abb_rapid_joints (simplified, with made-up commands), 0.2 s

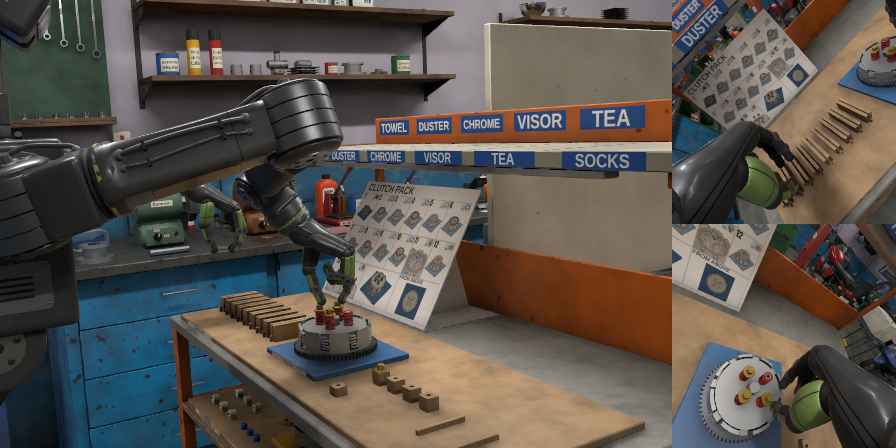R joints 106 22 -111 107 64 -83 110, 501 -72 125, 0 0 -100, 93 -36 0, 8, tips 15 30 124, 15 64 125, 6 43 72, -10 40 66, -21 39 59. L joints 95 76 -87 122 76 -65 35, 448 284 171, -2 -1 -100, -97 25 2, 21, tips 15 -29 125, 24 -65 126, 6 -64 125, -10 -41 66, -21 -39 59. Torso joints 430. Base. Camera -30 -1052 398, 48 87 -14, 87 -49 -5
T_ROB_R: MoveAbsJ [106.4,22.5,-110.8,107.3,64.3,-82.7,110.0], v10, fine, tool0;
T_ROB_R: g_MoveTo 8.0;
T_ROB_R: Set_thumb [14.7,30.3,124.1];
T_ROB_R: Set_index [15.2,63.9,125.3];
T_ROB_R: Set_middle [6.1,42.7,71.7];
T_ROB_R: Set_ring [-9.8,40.1,65.7];
T_ROB_R: Set_little [-21.1,39.4,59.4];
T_ROB_L: MoveAbsJ [95.0,75.8,-87.3,121.9,75.6,-65.0,35.5], v10, fine, tool0;
T_ROB_L: g_MoveTo 20.9;
T_ROB_L: Set_thumb [14.7,-28.9,124.5];
T_ROB_L: Set_index [24.0,-65.1,125.7];
T_ROB_L: Set_middle [6.4,-64.5,125.3];
T_ROB_L: Set_ring [-9.6,-40.6,66.0];
T_ROB_L: Set_little [-21.0,-39.4,59.1];
Set_torso [430.4];
Set_base [0.0,0.0,0.0];

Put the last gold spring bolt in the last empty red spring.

T_ROB_R: MoveAbsJ [107.1,31.0,-113.3,112.1,59.1,-71.5,96.7], v200, fine, tool0;
T_ROB_R: g_MoveTo 8.2;
T_ROB_R: Set_thumb [14.4,30.1,124.1];
T_ROB_R: Set_index [15.2,63.4,124.9];
T_ROB_R: Set_middle [6.6,42.8,73.2];
T_ROB_R: Set_ring [-9.8,40.1,65.3];
T_ROB_R: Set_little [-21.1,39.3,59.9];
T_ROB_L: MoveAbsJ [95.1,75.7,-87.3,121.9,75.6,-65.1,35.6], v10, fine, tool0;
T_ROB_L: Set_thumb [14.8,-28.7,124.5];
T_ROB_L: Set_index [24.0,-64.4,125.6];
T_ROB_L: Set_middle [6.4,-64.4,124.9];
T_ROB_L: Set_little [-20.8,-39.3,59.2];
